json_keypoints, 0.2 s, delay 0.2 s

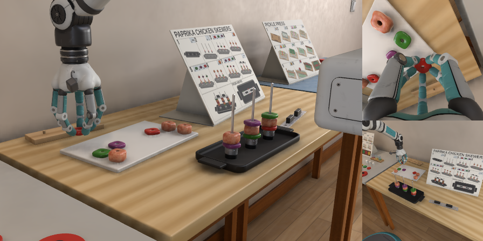R 737 117 64, 1 0 -100, 100 -7 1, 33, tips 0 -23 147, 23 -7 146, 14 20 146, -15 20 146, -22 -7 146. Base. Camera 17 628 334, 61 -74 -29, -77 -63 0
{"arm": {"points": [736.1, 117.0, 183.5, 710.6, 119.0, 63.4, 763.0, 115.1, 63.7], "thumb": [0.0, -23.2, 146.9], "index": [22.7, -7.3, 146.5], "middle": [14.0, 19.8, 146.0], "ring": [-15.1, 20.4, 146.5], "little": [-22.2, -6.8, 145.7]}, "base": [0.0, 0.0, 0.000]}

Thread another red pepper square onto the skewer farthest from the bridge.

{"arm": {"points": [730.4, 113.3, 188.6, 711.9, 114.5, 68.5, 749.7, 112.0, 68.6], "thumb": [0.0, -16.5, 143.7], "index": [13.8, -4.8, 142.7], "middle": [10.4, 14.3, 143.1], "ring": [-9.3, 13.2, 142.8], "little": [-15.9, -5.4, 142.8]}, "base": [-0.1, 0.1, 0.000]}
